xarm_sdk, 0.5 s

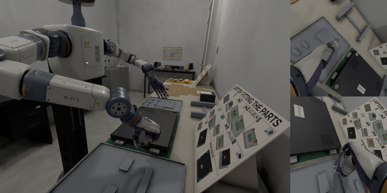R 552 -263 48, 1 1 -100, 67 74 2, 9, tips 18 30 106, 18 63 108, 7 45 62, -11 43 56, -22 42 51. L 465 256 111, 30 -81 -50, -54 -58 61, 30, tips 56 -104 74, 27 -143 97, 4 -154 102, -18 -145 97, -40 -123 85. Base. Camera 688 -690 380, -31 90 -30, 94 33 3
right.set_servo_cartesian([551.9, -263.0, 47.9, 179.0, -0.1, 137.7])
right.set_gripper_position(81)
right.move_thumb(18.1, 29.8, 106.4)
right.move_index(17.7, 62.6, 108.4)
right.move_middle(6.5, 45.3, 62.4)
right.move_ring(-10.5, 43.4, 55.6)
right.move_little(-21.8, 41.5, 51.1)
left.set_servo_cartesian([465.4, 256.3, 110.5, 129.4, -37.4, -6.4])
left.set_gripper_position(262)
left.move_thumb(55.9, -104.0, 74.1)
left.move_index(26.8, -143.4, 97.1)
left.move_middle(4.3, -153.7, 101.7)
left.move_ring(-17.7, -145.0, 97.4)
left.move_little(-39.7, -122.9, 85.3)
base.move(0.0, 0.0, 0.0)

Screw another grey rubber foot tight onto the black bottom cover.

right.set_servo_cartesian([604.6, -195.3, 36.7, 178.6, 0.0, 140.7])
right.set_gripper_position(0)
right.move_thumb(18.2, 32.9, 105.0)
right.move_index(18.8, 56.2, 105.6)
right.move_middle(6.5, 45.4, 62.3)
right.move_ring(-10.8, 43.7, 55.3)
right.move_little(-21.4, 41.5, 51.2)
left.set_servo_cartesian([465.4, 256.4, 110.4, 129.4, -37.4, -6.3])
left.set_gripper_position(261)
left.move_thumb(56.7, -104.0, 73.8)
left.move_index(26.9, -143.4, 97.2)
left.move_middle(4.3, -152.8, 102.6)
left.move_ring(-17.6, -144.7, 97.7)
left.move_little(-39.7, -122.5, 85.3)
